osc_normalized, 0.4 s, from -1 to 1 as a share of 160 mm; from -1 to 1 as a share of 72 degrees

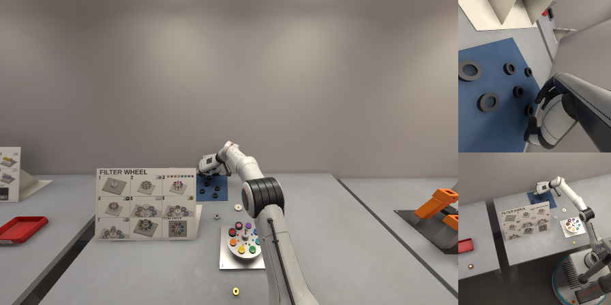R 852 265 25, 48 2 -88, -4 100 0, 21, tips 23 37 155, 24 96 156, 9 62 106, -14 57 93, -30 55 84. Base. Camera 34 155 629, 88 -2 -47, -3 -100 0

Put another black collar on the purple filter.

[0.045, 0.024, -0.028, 0.000, 0.000, 0.000, 0.70, 0.000, 0.000, 0.000, 0.000, 0.000, 0.000, 0.000, 0.000, 0.000, 0.000, 0.000, 0.000, 0.000, 0.000, 0.000, 0.000, 0.000, 0.000]
